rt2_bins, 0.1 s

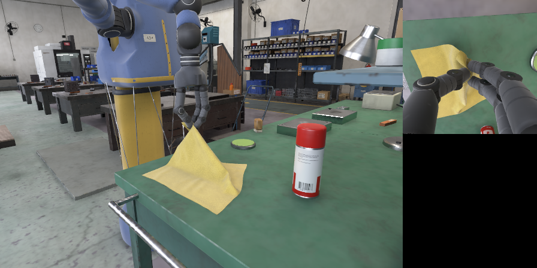R 802 -313 990, 1 0 -100, 12 99 0, 0, tips 0 -10 177, 15 6 179, -15 7 178. Camera 1411 -822 1175, -71 64 -28, 67 74 -3

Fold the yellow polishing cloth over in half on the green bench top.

0 129 117 133 128 129 143 255 128 128 128 128 128 128 128 128 128
